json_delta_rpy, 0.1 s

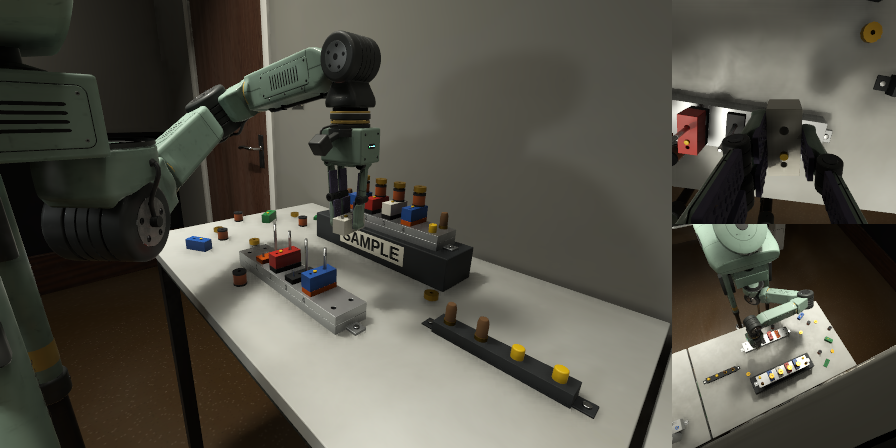R 551 -124 1007, 1 -1 -100, 16 -99 1, 25. Base. Camera 170 -522 1175, 63 71 -32, 75 -66 1

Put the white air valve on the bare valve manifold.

{"arm": {"position": {"x": -14.8, "y": 15.8, "z": -1.3}, "rotation": {"roll": 0.1, "pitch": 0.2, "yaw": -2.3}, "grip": 0.11}}
